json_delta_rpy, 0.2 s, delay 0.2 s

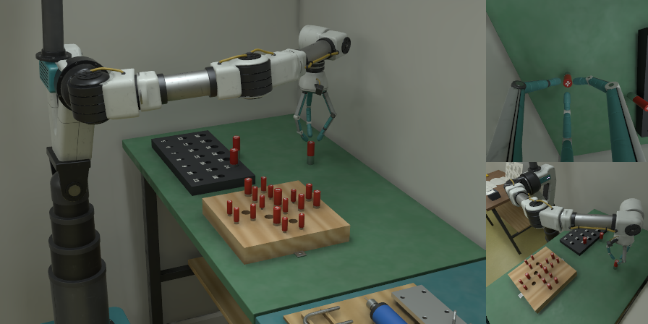R 711 -81 949, 0 0 -100, -69 73 0, 30, tips 0 -21 199, 18 11 199, -18 11 200. Base. Camera -356 -1986 1819, 37 84 -40, 91 -41 0

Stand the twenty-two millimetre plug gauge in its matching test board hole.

{"arm": {"position": {"x": -0.6, "y": 0.2, "z": -7.1}}}
